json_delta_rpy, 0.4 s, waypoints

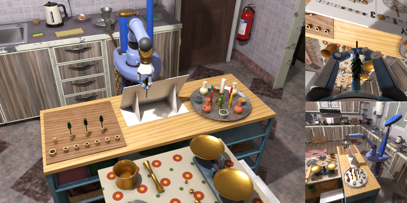R 646 -101 284, 8 -2 -100, 25 97 0, 1, tips 0 -6 147, 7 5 147, -9 5 147. Base. Camera 1945 -496 1176, -77 25 -59, 32 95 0

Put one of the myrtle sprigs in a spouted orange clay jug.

{"arm": {"position": {"x": -0.3, "y": 0.3, "z": 0.3}, "thumb": {"thumb_x": -1.0, "thumb_y": 5.0, "thumb_z": -3.0}, "index": {"index_x": -9.0, "index_y": -3.0, "index_z": -5.0}, "middle": {"middle_x": 13.0, "middle_y": -6.0, "middle_z": -7.0}}, "base": {"forward": 0.0, "left": 73.7, "turn_left": 0.0}}
